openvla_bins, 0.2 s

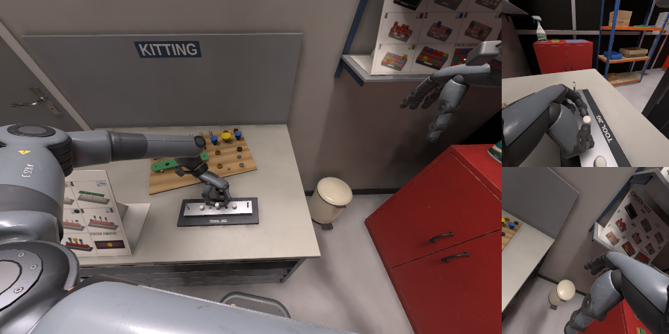R 372 -108 394, 0 64 77, 18 -75 63, 96, tips 17 -13 122, 29 106 123, 6 107 125, -18 107 121. L -119 145 667, 2 97 23, -100 2 -2, 3, tips 17 -31 108, 25 -58 109, 6 -44 68, -13 -41 60. Base. Head 10 50. Camera 1500, 0 -64 -77

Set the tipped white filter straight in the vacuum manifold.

128 128 128 128 128 128 255 128 128 128 128 128 128 128 128 128 128 128 128 128 128 129 128 128 128 1 128 128 128 128 128 128 128 128 128 128 128 128 128 128 128 128 128
